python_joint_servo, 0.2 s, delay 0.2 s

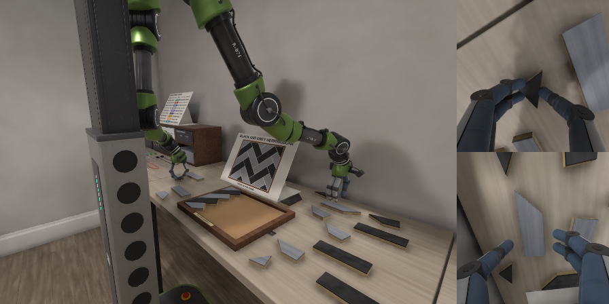R joints 18 22 53 17 -37 154, 619 -376 865, -1 0 -100, -100 3 1, 60, tips 0 -39 145, 12 39 146, -12 39 146. L joints 55 -19 92 40 -74 82, 268 375 825, -2 2 -100, 86 -51 -3, 20, tips 0 17 145, 12 -20 146, -12 -20 147. Torso joints 811. Base. Camera -252 -744 1235, 61 77 -21, 78 -62 -1
right.servo_j([0.316, 0.378, 0.919, 0.303, -0.647, 2.680])
right.gripper.move(0.060)
right.move_thumb(0.000, -0.039, 0.145)
right.move_index(0.012, 0.039, 0.146)
right.move_middle(-0.012, 0.039, 0.146)
left.servo_j([0.961, -0.336, 1.609, 0.703, -1.292, 1.433])
left.gripper.move(0.020)
left.move_thumb(0.000, 0.017, 0.145)
left.move_index(0.012, -0.020, 0.146)
left.move_middle(-0.012, -0.020, 0.147)
torso.move(0.811)
base.move(0.000, 0.000, 0.000)

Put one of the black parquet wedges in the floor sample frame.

right.move_thumb(0.000, -0.038, 0.145)
right.move_middle(-0.012, 0.038, 0.146)
left.servo_j([0.922, -0.366, 1.734, 0.685, -1.368, 1.505])
left.gripper.move(0.005)
left.move_thumb(0.000, 0.010, 0.142)
left.move_index(0.012, -0.013, 0.145)
left.move_middle(-0.012, -0.013, 0.145)
